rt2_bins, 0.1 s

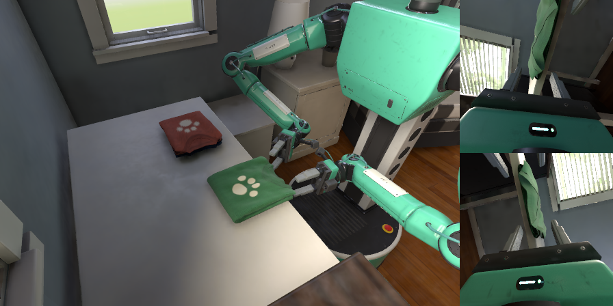R 468 -53 11, 91 42 1, 0 -4 100, 62. L 468 75 10, 99 -14 -1, -1 -4 -100, 62. Base. Camera 912 433 628, -37 -64 -67, -87 50 0

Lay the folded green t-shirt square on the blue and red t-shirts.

0 130 128 128 126 128 128 112 131 128 128 130 127 129 111 128 128 128
